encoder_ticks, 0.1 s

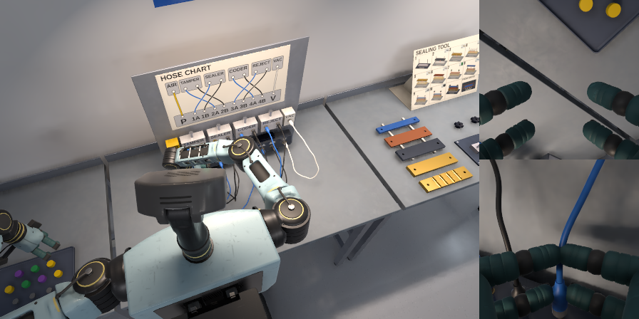R joints 83 1 -112 61 81 -89 -27, 509 -73 60, 2 -43 -90, 0 90 -43, 0, tips 19 -5 108, 19 7 108, -19 12 108, -19 -11 107. L joints 75 111 -74 119 101 -83 -132, 331 461 221, 9 -12 -99, 76 65 -1, 40, tips 19 28 113, 19 -28 113, -19 -28 112, -19 28 112. Torso joints 789. Base. Camera -204 -28 1115, 58 -17 -80, -33 -95 -4
2993,2058,778,2747,2972,1031,1743,0,19,-5,108,19,7,108,-19,12,108,-19,-11,107,2899,3308,1205,3397,3200,1108,550,40,19,28,113,19,-28,113,-19,-28,112,-19,28,112,789,0,0,2048

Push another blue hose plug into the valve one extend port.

2993,2062,777,2754,2972,1032,1746,0,19,1,102,19,-4,98,-19,1,99,-19,0,99,2899,3308,1205,3397,3200,1108,550,41,19,28,112,19,-28,112,-19,-28,112,-19,28,112,789,0,0,2048
